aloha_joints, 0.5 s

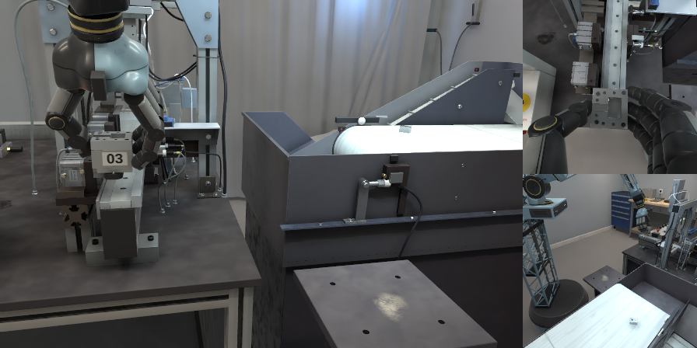R joints -2 61 28 84 -71 49 -158, 870 175 321, 31 -30 -90, -70 -71 0, 50, tips 0 -38 176, 30 35 178, 0 35 178, -30 35 178. Torso joints 680. Camera 370 577 484, 49 -81 -32, -85 -53 4
[-0.037, 1.063, 0.487, 1.458, -1.233, 0.860, -2.751, 0.33, 0.000, -0.038, 0.176, 0.030, 0.035, 0.178, 0.000, 0.035, 0.178, -0.030, 0.035, 0.178, 0.680]

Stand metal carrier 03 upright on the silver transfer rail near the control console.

[-0.045, 1.089, 0.462, 1.465, -1.252, 0.836, -2.707, 0.23, 0.000, -0.024, 0.173, 0.030, 0.028, 0.177, 0.000, 0.028, 0.177, -0.030, 0.028, 0.177, 0.680]
